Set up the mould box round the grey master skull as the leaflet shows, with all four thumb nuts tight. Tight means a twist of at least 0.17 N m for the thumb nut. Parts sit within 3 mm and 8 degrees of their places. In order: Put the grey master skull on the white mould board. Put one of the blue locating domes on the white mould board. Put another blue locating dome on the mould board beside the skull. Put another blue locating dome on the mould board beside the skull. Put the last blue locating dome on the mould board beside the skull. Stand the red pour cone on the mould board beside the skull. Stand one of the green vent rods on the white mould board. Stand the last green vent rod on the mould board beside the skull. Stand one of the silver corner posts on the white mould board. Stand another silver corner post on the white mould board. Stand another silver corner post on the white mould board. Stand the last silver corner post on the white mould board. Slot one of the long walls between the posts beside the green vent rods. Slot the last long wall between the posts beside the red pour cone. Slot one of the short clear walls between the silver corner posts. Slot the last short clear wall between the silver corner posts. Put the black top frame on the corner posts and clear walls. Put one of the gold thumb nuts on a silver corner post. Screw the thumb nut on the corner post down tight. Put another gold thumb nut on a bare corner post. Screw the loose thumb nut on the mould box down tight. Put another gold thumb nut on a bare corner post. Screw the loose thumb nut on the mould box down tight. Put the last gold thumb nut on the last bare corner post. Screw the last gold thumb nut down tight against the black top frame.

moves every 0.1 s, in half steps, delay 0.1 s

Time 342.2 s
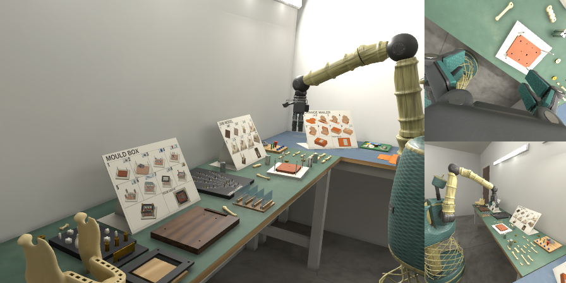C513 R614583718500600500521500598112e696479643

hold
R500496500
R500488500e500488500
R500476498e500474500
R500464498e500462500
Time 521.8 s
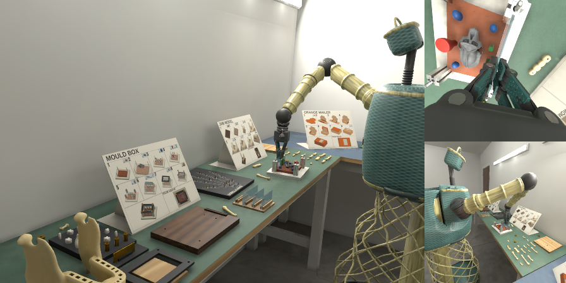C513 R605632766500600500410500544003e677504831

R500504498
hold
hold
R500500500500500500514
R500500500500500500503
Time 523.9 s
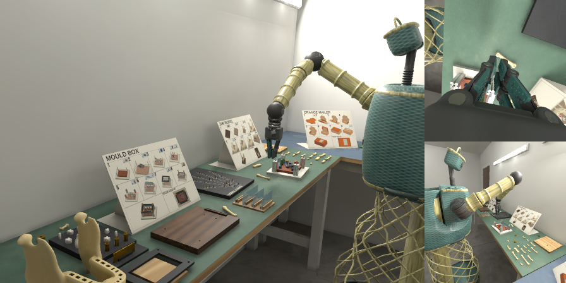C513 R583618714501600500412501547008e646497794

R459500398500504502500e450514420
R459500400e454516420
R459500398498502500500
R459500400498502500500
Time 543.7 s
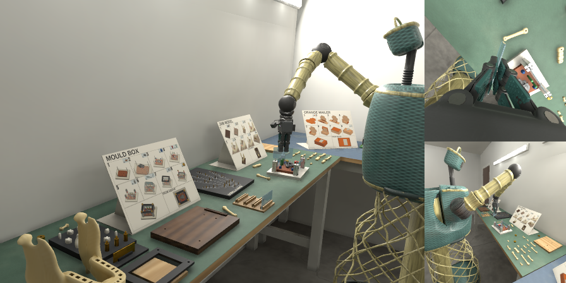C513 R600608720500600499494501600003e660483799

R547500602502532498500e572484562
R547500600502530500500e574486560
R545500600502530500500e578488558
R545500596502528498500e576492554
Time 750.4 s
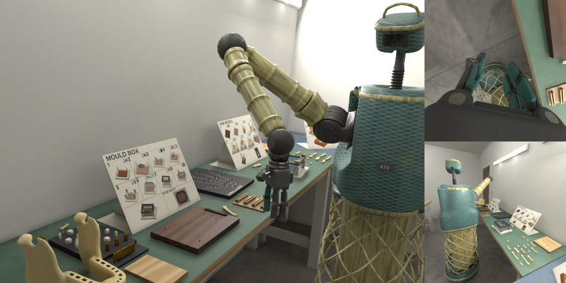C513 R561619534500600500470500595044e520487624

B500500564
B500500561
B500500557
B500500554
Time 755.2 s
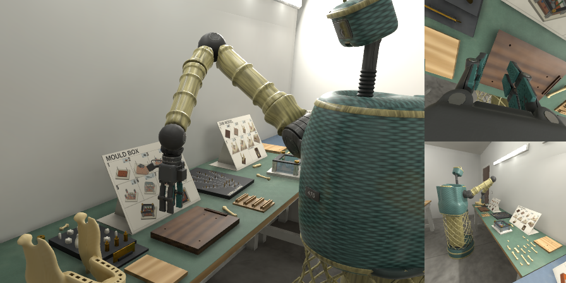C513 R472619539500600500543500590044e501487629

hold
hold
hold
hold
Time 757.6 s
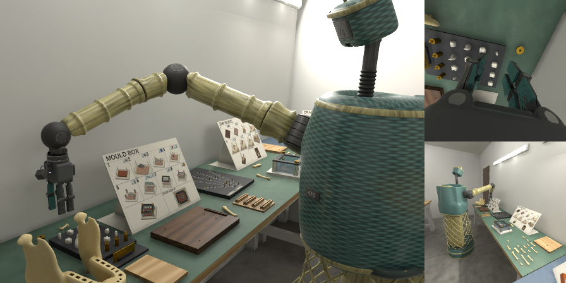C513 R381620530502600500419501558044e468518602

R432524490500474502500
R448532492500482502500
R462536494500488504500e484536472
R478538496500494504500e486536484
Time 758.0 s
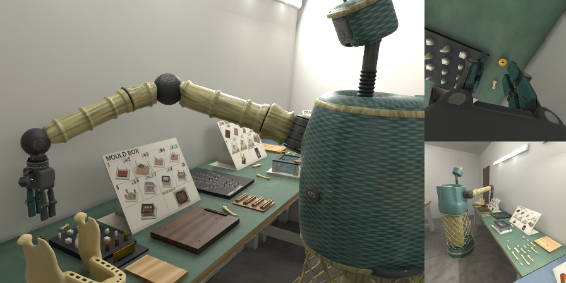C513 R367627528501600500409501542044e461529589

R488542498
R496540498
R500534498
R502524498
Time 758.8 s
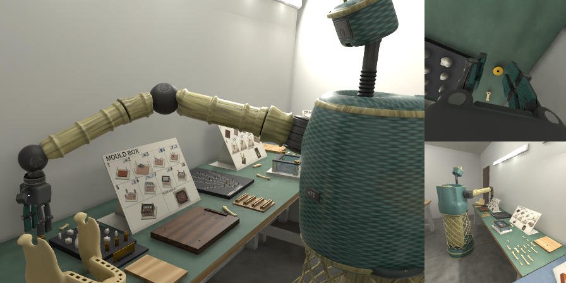C513 R365638528500600500409500542044e460536587

hold
hold
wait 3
R500498498
hold
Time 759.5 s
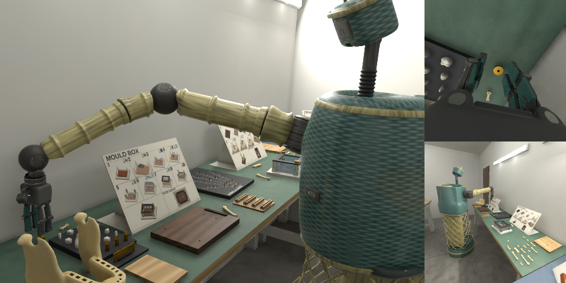C513 R365638528500600500409500542044e460536587

hold
hold
R498508512500500500490
R496518524
R496526526
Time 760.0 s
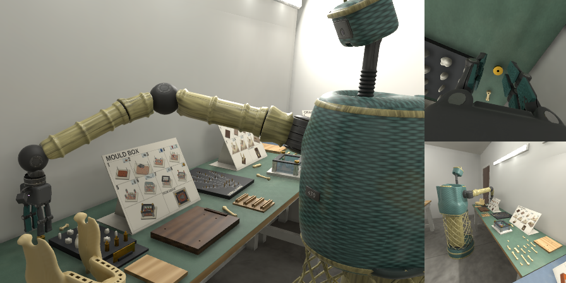C513 R364639530500600500409500542037e460537588

R496528520
R498528510
R500524502
R502520500
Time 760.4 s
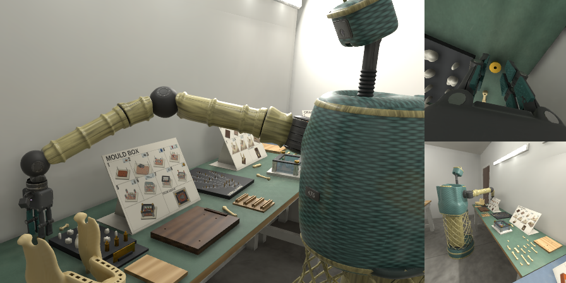C513 R364645534500600500409500542034e459539588

R500514500e496514498
R500506500e498510502
hold
hold
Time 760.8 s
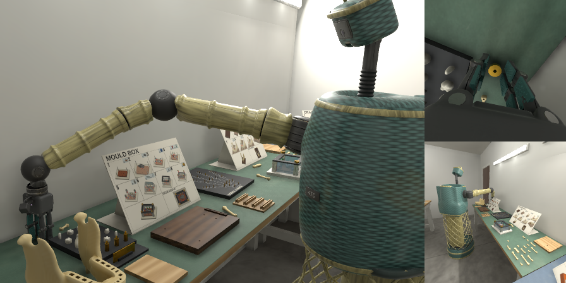C513 R363648534500600500409500542034e459542588

hold
R502498498500500500466
hold
hold
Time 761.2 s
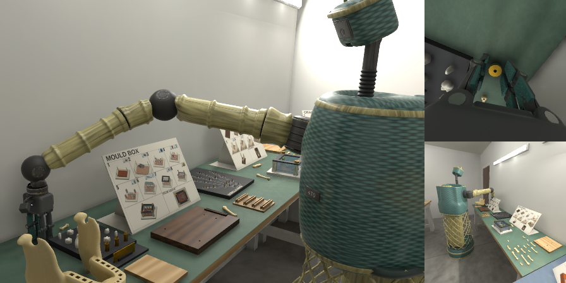C513 R364648534500600500409500542021e459542588

hold
R500496498
R500484500
R500468500
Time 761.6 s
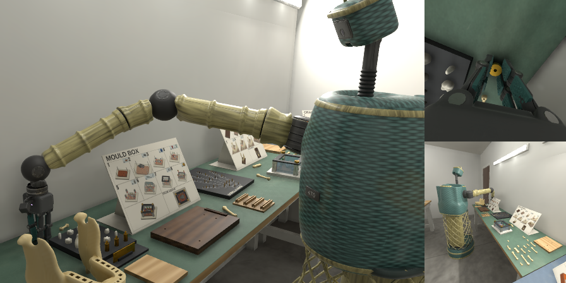C513 R364648534500600500409500542020e459542588

R502448498
R504432498
R506418500e510462516
R514412500e516454522
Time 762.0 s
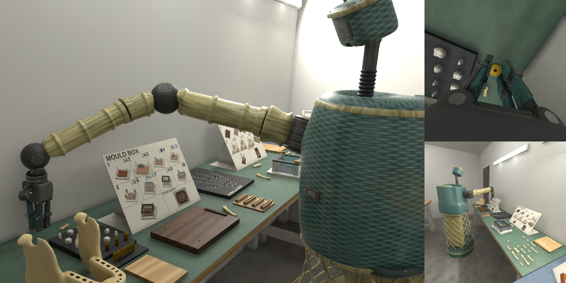C513 R364636533500600500409500542020e460536590

R542418500e524444540
R576432500e532440558
R598454501e538446570
R608474501e538456568
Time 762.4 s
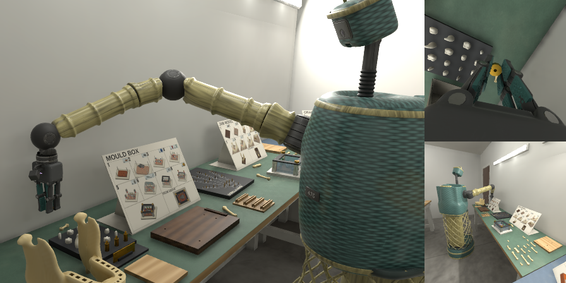C513 R378619534499600500409499542020e468521603

R610490501e536466564
R610496501e534474558
R612498501e534478556
R614500501502498498500e534482552
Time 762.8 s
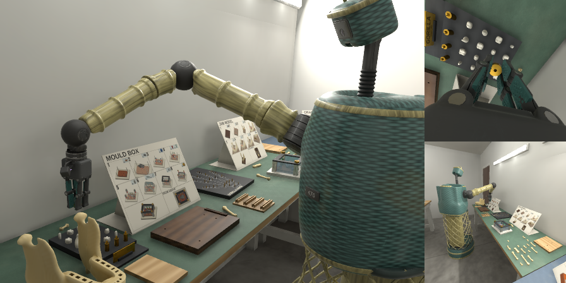C513 R402618534499600500409499542020e476514617

R614500499e532484546
R612500499e532488546
R610500501e532490544
R608502501e530492542
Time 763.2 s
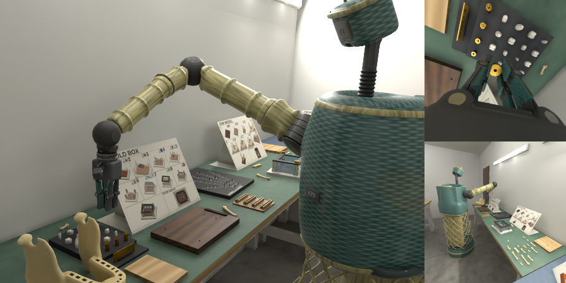C513 R427618534499600500409499541020e484511627

R600500499e526494536
R590500499e522496528
R576500500e518498524
R564500500e514498518
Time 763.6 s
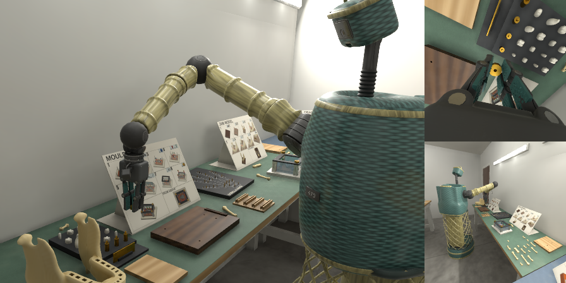C513 R444618534499600500409499541020e488510633

R548500500e510498514
R534502500
R518500500
hold
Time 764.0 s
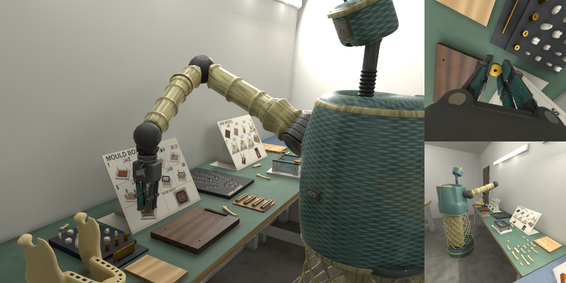C513 R454618534500600500409500541020e491510636

hold
hold
R502500498 B500500499
B500500493
B501500485
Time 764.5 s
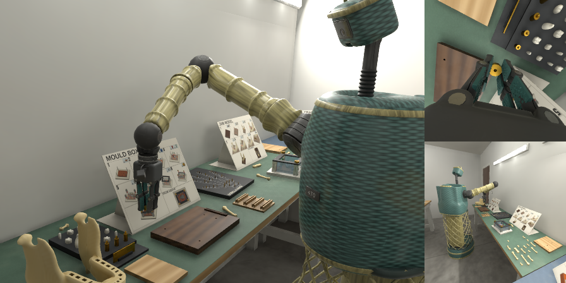C513 R454618534500600500409500541020e491510636

B501500477
R500498502 B500500471
R502498502500502500500 B500500463
R502498502 B500500455
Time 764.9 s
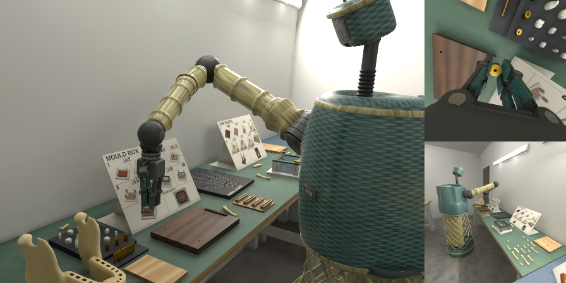C513 R455618548500600500412500548020e503510649

B500500449
B499500442
B499500437
R504498500 B499500432
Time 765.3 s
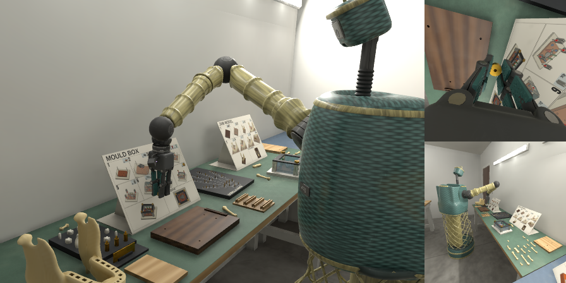C513 R462618575501600500422500562020e527510667

R502498500 B499500428
B499500424
B499500422
B499500420
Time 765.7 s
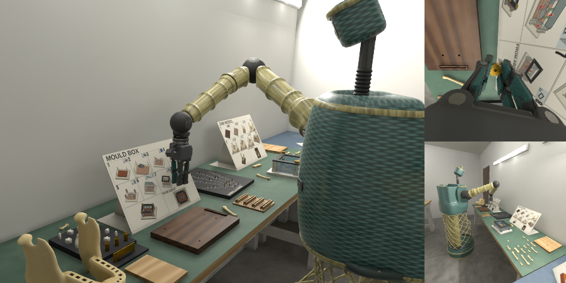C513 R477618605500600500435500576020e554510682

B499500418
R502498498 B499500416
B499500418
B499500419
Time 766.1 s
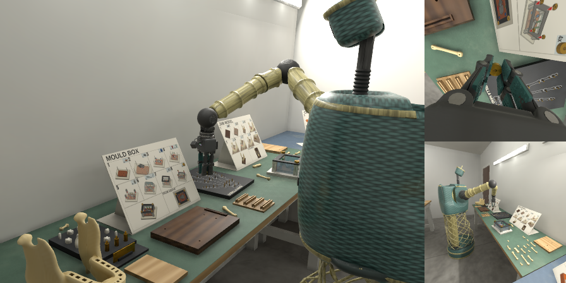C513 R503618639500600500456500590020e597510694

B499500420
B499500421
B499499426
B499499430
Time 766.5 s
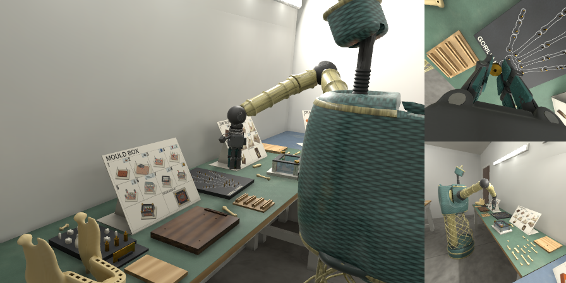C513 R540618667500600500482500598020e650510694

B499499434
B499499438
R498498498 B499499444
B499499450
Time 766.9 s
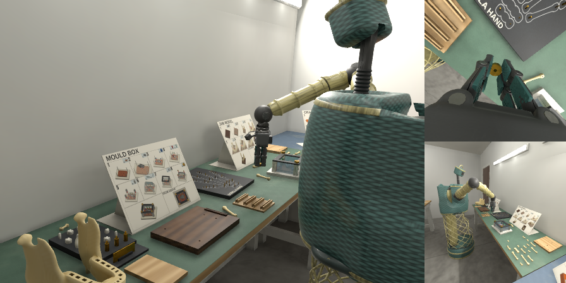C513 R571618680500600500502500600020e683510685

B500499457
B500499465
R496500498 B499499473
B499499479
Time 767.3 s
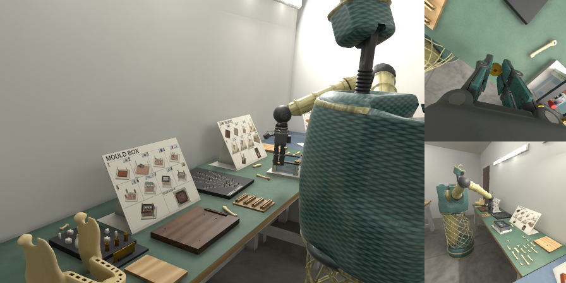C513 R589618685500600500513500599020e698510679

B499499486
R498498500
hold
hold
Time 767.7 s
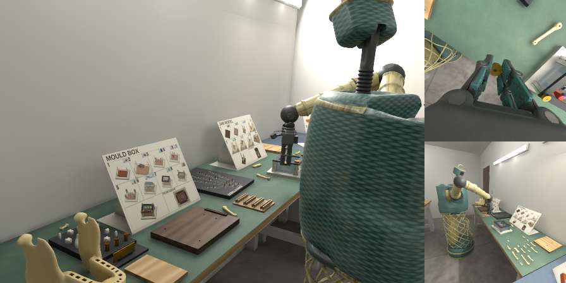C513 R596618686500600500517500598020e704509676

R498500498
hold
hold
hold
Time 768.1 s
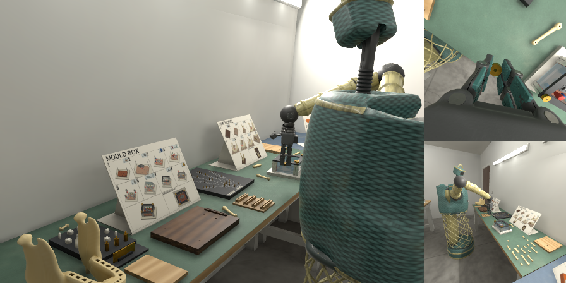C513 R596618686500600500517500598020e704509676

R498498518500494500500 B500500500
R498498538500488500500
R498500558500480500500
R498502572500472500500
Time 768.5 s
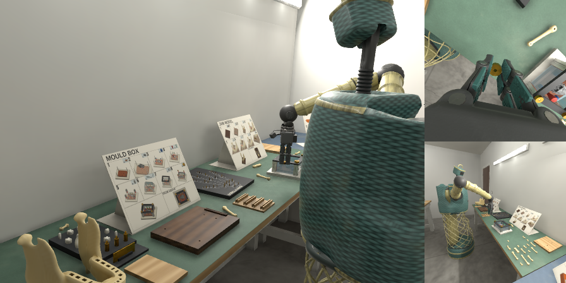C513 R596618693500600500508500600020e703510676

R498500576500468500500e496518510
R498498576502466500500e496518510
R500500576502466500500e490516510
R498500574502466500500e488514510
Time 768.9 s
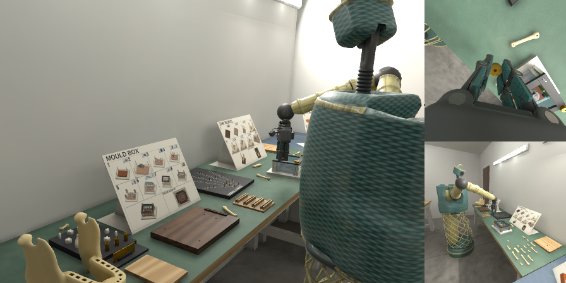C513 R596618708500600499486501599020e702513678

R498500572502466500500
R496498568502468502500
R498500562502472500500
R498500556502476500500
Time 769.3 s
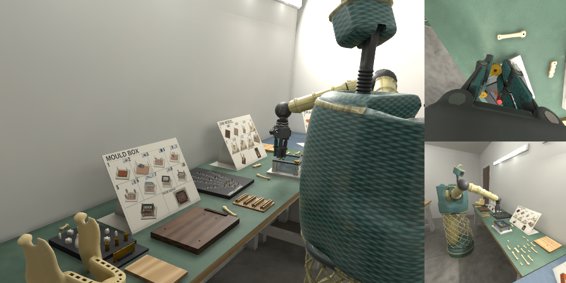C513 R596618726500600500460500592020e698516681

R498500548500480500500
R498500542500484500500
R498502536502488500500e490512508
R498504528502490500500
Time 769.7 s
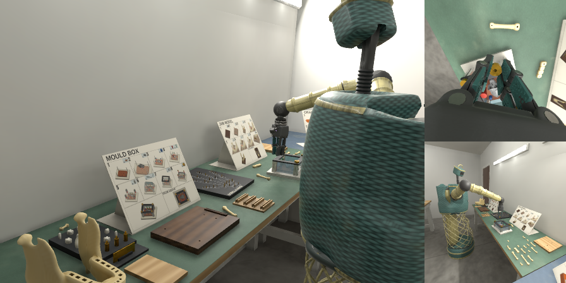C513 R596619736500600500448500586020e694518683

R500506520502492500500
R498506512
R498502506
hold
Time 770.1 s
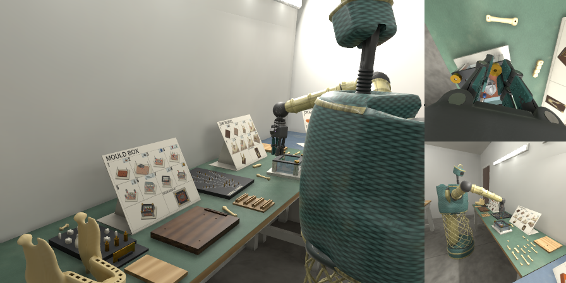C513 R596620739500600500445500584020e693519684

hold
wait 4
R500500500500498500500
R498502504
R496504508
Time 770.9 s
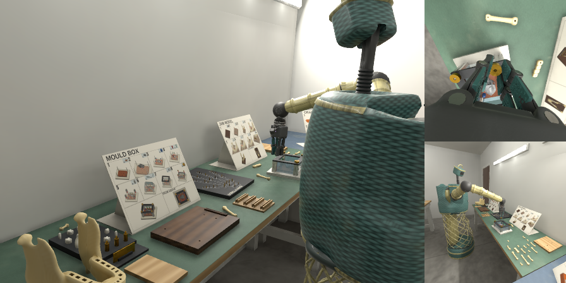C513 R596620740500600500445500583020e693519684

R496504508
R496504508500498500500
R496504508
R496504508
